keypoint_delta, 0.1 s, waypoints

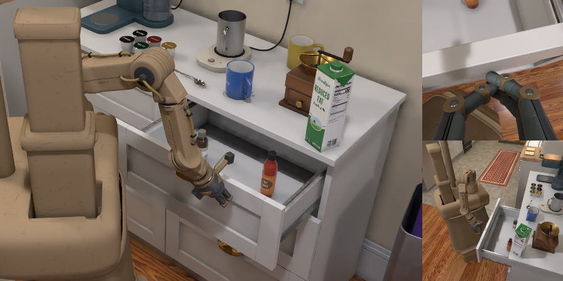R 86 1007 1172, 43 83 36, 66 -2 -75, 0, tips 0 0 120, 10 -1 121, -10 -1 121. Camera 1738, 3 58 82, 100 -5 0

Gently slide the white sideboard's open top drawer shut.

R511499513499501501499502500t500510494i500491495m500491495
